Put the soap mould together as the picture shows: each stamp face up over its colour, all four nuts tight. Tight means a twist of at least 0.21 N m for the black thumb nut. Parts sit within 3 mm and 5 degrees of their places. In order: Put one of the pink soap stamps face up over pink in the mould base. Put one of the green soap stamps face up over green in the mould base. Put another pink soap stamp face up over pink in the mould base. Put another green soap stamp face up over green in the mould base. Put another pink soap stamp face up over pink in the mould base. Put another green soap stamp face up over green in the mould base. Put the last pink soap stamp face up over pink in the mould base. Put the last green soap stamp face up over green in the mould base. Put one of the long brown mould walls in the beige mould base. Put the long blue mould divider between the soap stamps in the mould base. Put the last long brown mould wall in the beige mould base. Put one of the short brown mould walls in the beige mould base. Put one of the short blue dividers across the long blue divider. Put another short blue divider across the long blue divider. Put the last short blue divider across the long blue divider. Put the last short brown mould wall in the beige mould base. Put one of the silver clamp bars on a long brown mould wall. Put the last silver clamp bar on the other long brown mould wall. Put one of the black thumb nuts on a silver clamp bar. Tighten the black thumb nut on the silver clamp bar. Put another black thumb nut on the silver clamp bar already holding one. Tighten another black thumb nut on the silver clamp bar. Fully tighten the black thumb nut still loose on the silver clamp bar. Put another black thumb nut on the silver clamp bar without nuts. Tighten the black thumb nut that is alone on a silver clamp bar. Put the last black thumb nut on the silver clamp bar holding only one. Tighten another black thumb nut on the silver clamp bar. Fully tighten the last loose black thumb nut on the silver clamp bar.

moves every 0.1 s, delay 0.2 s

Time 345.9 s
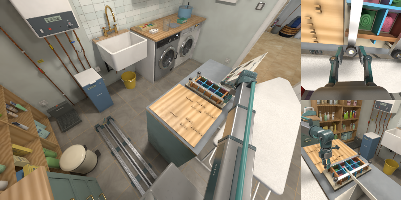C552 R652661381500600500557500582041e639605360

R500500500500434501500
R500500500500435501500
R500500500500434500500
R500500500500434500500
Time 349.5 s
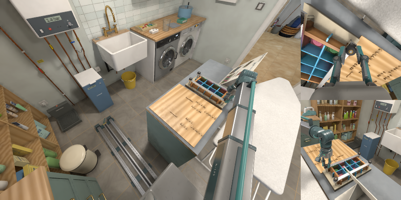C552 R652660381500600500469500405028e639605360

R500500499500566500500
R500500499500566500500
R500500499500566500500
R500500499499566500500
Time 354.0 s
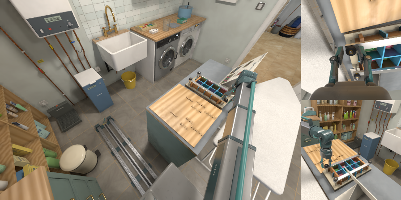C552 R652661381500600500439500579041e639606360

R500500500500434500500
R500500500500435500500
R500500500500435500500
R500500500500435500500
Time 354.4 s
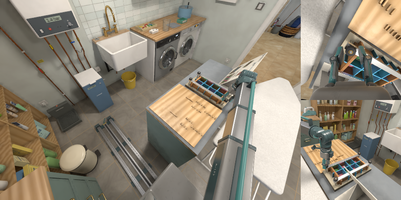C552 R652661381500600500401500512041e639606360

R500500500500434500500
R500500500500434500500
R500500500500434500500
R500500500500434500500
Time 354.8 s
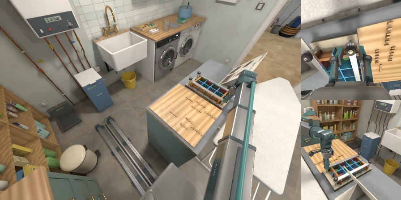C552 R652661381500600500421500439041e639606360

R500500500500434500500
R500500500500434500500
R500500500500435500500
R500500500500435500500
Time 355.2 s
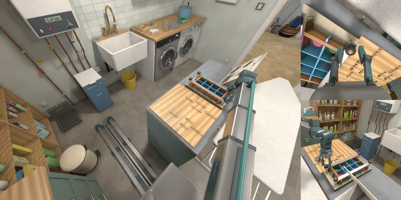C552 R652661381500600500487500401041e639606360

R500500500500438500500
R500500500500456501500
R500500500500477501500
hold
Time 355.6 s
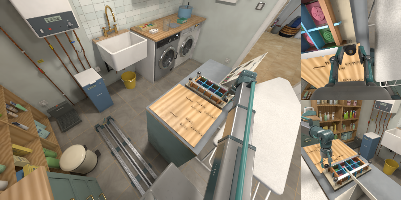C552 R652661381500600500560500420041e639606360

hold
hold
R500500500500505500460
R500500500500512500500
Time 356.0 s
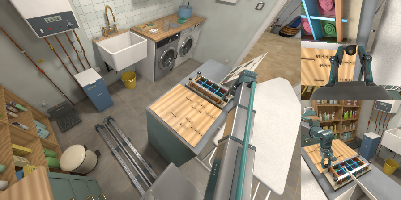C552 R652661381499600500575500433041e639606360

R500500500500530500500
R500500500500548499500
R500500500500560499500
R500500500500564500500
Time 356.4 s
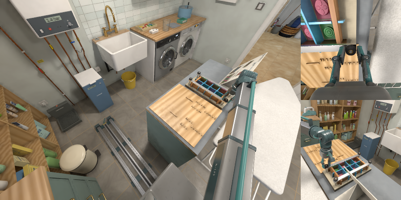C552 R652661381499600500559500420029e639606360

R500500500500565500500
R500500500500566500500
R500500500499566500500
R500500500499566500500
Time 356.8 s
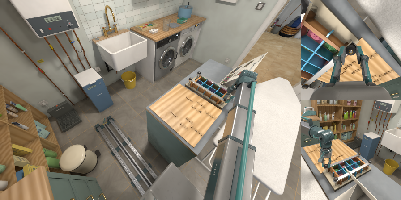C552 R652661381500600500488500401028e639606360

R500500499499566500500
R500500499499566500500
R500500499499566500500
R500500499499566500500
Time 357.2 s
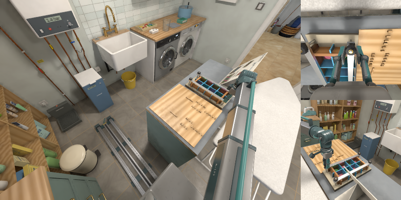C552 R652661381500600500428500431028e639606360

R500500499499566501500
R500500499500566501500
R500500499500566501500
R499500499500566501500
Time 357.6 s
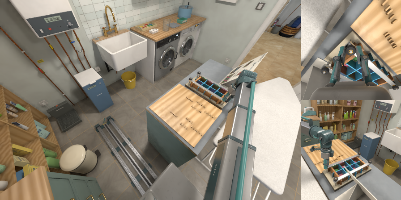C552 R652661381500600500401500512028e639606360

R499500499500565501500
R499500499500565501500
R499500499500566501500
R499500499500566501500
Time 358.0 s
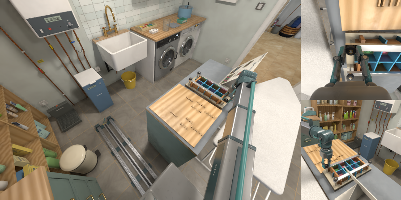C552 R652661381500600500438500578028e639606360

R499500499500566501500
R499500499500566501500
R499500500500566500500
R499500500500566500500
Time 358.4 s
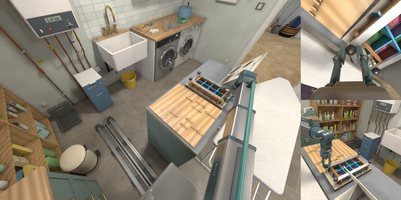C552 R653661381500600500501500600028e639606360

R499500500500565500500
R499500500500565500500
R499500500500566500500
R499500500500566500500
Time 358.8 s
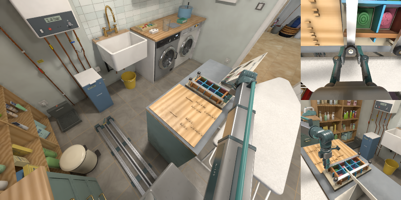C552 R652661381500600500578500563028e639606360

R499500500500566500500
R499500500500562500500
R500500501500544500500
R500500501500523500500
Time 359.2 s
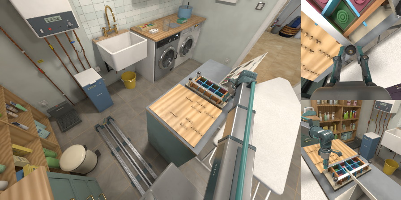C552 R652661381500600500599500490028e639606360

hold
hold
hold
R500500500500495500515
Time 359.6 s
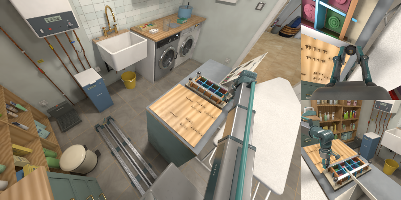C552 R652661381500600500592500461028e639606360

R500500500500488500512
R500500500500470500500
R500500500500452500500
R500500500500440500500
